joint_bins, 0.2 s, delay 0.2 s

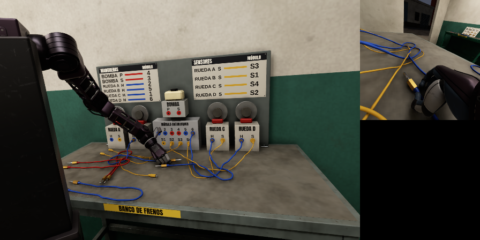R joints 56 13 135 68 45 33 -34, 183 -532 2, -3 -50 -87, -100 6 -1, 6, tips 15 26 90, 15 53 91, 5 36 62, -9 34 54, -18 33 49. Torso joints 884. Base. Camera -688 -198 423, 88 -41 -22, -44 -90 -7

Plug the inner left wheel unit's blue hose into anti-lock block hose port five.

127 128 128 127 128 128 128 20 128 128 128 128 128 128 128 128 128 128 128 129 128 128 128 128 128 128 128
